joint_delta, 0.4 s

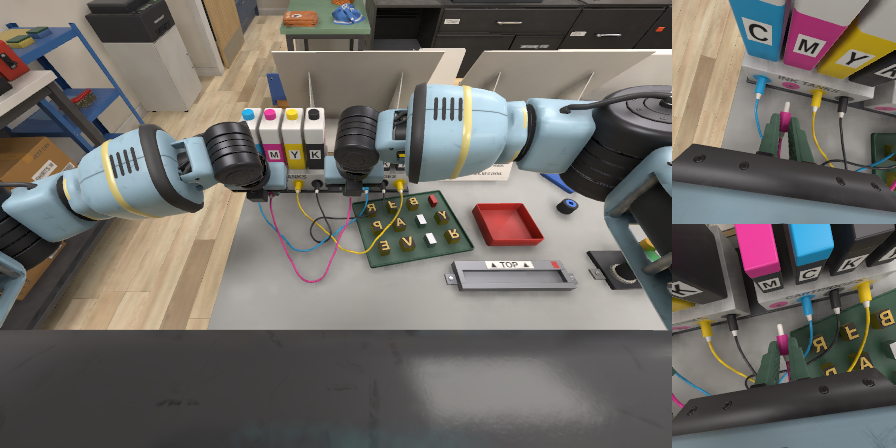R joints 111 17 -101 95 69 -75 82, 544 -34 80, 38 0 -93, 1 -100 0, 13. L joints 91 38 -79 110 49 -85 71, 543 153 79, 48 0 -88, 1 -100 0, 13. Torso joints 465. Base. Head 0 54. Camera 148 0 493, 58 0 -81, 0 -100 0

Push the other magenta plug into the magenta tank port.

R465483489437477534470487 L485483479440477550482487 B500500500 E500500
